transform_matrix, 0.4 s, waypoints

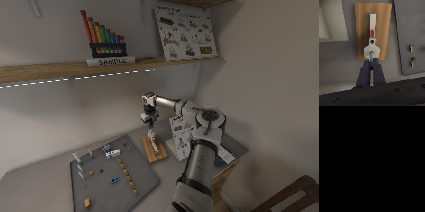R 816 58 187, 1 -1 -100, -60 80 -1, 8. Base. Head 0 31. Camera 260 0 697, 85 0 -52, 0 -100 0
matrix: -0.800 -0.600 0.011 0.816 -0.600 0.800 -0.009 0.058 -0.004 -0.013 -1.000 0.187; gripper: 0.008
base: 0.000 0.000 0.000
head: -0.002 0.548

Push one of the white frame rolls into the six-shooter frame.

matrix: -0.800 -0.600 0.011 0.817 -0.600 0.800 -0.008 0.058 -0.004 -0.013 -1.000 0.178; gripper: 0.006
head: 0.001 0.546
